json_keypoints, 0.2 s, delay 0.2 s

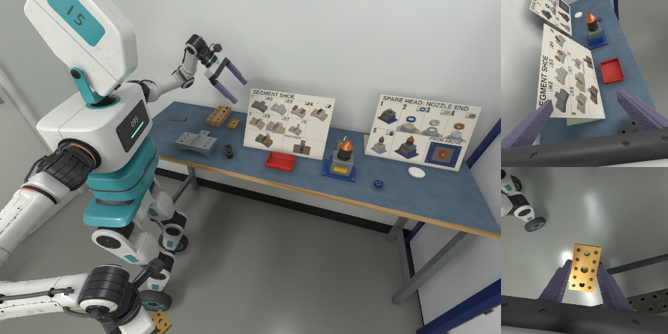R 328 -535 100, 0 0 -100, 77 -64 0, 50. L 473 351 315, 67 1 -74, -25 -94 -23, 128. Base. Camera 584 -684 779, -4 74 -67, 100 6 0
{"right": {"points": [328.1, -534.9, 219.9, 300.9, -512.6, 100.0, 354.7, -557.0, 99.8]}, "left": {"points": [393.2, 350.5, 404.3, 454.9, 281.8, 297.9, 491.8, 420.9, 332.3]}, "base": [0.0, 0.0, 0.000]}

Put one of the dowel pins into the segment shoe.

{"right": {"points": [328.3, -533.8, 221.8, 305.1, -514.9, 101.8, 351.1, -552.9, 101.8]}, "left": {"points": [393.3, 351.0, 404.0, 454.9, 282.2, 297.5, 491.9, 421.4, 331.9]}, "base": [0.2, 0.0, 0.235]}
